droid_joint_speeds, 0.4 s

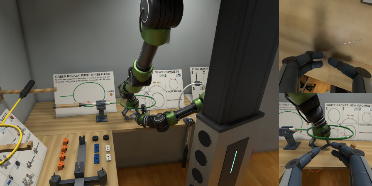R joints -71 0 66 -93 -46 -156, 416 100 910, 92 -30 -24, -28 -95 10, 29, tips 0 -24 145, 12 22 146, -12 22 146. L joints -11 28 37 33 -69 80, 553 94 789, -3 18 -98, -16 -97 -17, 9, tips 0 14 130, 12 -13 131, -12 -12 131. Torso joints 777. Base. Camera -555 660 1561, 79 -45 -42, -49 -87 3

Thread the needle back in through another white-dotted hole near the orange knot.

[0.00, 0.00, 0.00, 0.00, 0.00, 0.00, 0.77, 0.000, 0.000, 0.000, 0.000, 0.000, 0.000, 0.000, 0.000, 0.000, 0.00, 0.03, -0.10, 0.01, 0.05, -0.04, 0.92, 0.000, 0.000, 0.000, 0.000, 0.000, 0.000, 0.000, 0.000, 0.000, 0.000, 0.000, 0.000, 0.000]
